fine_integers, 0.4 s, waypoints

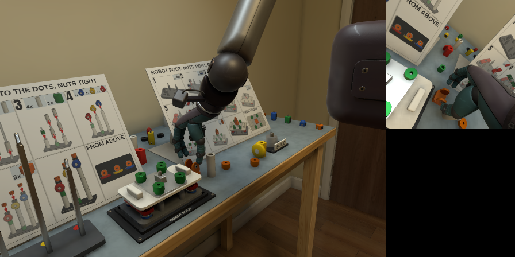R 503 5 61, 0 0 -100, 100 -4 0, 44, tips 15 17 124, 24 76 125, 6 76 125, -10 40 66, -21 39 60. Base. Camera 54 396 329, 71 -63 -31, -68 -73 -6
50259,525,6144,-22640,-21749,28,4388,1452,1731,12445,2416,7622,12529,616,7616,12533,-1000,4014,6585,-2123,3881,5985,0,0,0

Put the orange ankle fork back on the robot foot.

50174,519,1566,-22729,-21656,39,4416,1460,1707,12446,2416,7628,12527,613,7538,12527,-1020,4003,6573,-2092,3874,5994,-4,1,3
